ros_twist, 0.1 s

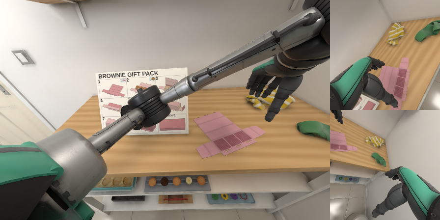R 302 -430 318, 0 0 -100, 100 0 0, 96, tips 15 -12 123, 21 106 124, 4 106 125, -13 107 122, -28 104 102. L 491 -77 225, 0 0 -100, -100 0 0, 96, tips 15 12 123, 21 -106 124, 4 -106 125, -13 -107 122, -28 -104 102. Base. Head 28 30. Camera 143 42 415, 69 41 -60, 46 -88 -7

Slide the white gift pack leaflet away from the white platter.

right_twist: {linear: {x: 0.000, y: 0.000, z: 0.000}, angular: {x: 0.00, y: 0.00, z: 0.00}}
right_gripper: {position: 0.096}
right_thumb: {thumb_x: 0.000, thumb_y: 0.000, thumb_z: 0.000}
right_index: {index_x: 0.000, index_y: 0.000, index_z: 0.000}
right_middle: {middle_x: 0.000, middle_y: 0.000, middle_z: 0.000}
right_ring: {ring_x: 0.000, ring_y: 0.000, ring_z: 0.000}
right_little: {little_x: 0.000, little_y: 0.000, little_z: 0.000}
left_twist: {linear: {x: -0.008, y: 0.123, z: 0.034}, angular: {x: -0.04, y: 0.08, z: 0.08}}
left_gripper: {position: 0.096}
left_thumb: {thumb_x: 0.000, thumb_y: -0.030, thumb_z: 0.010}
left_index: {index_x: 0.000, index_y: 0.030, index_z: 0.010}
left_middle: {middle_x: 0.000, middle_y: 0.040, middle_z: 0.000}
left_ring: {ring_x: 0.000, ring_y: 0.040, ring_z: 0.000}
left_little: {little_x: 0.000, little_y: 0.030, little_z: 0.020}
cmd_vel: {linear: {x: 0.000, y: 0.000}, angular: {z: 0.00}}
head: {pan: 0.00, tilt: 0.00}
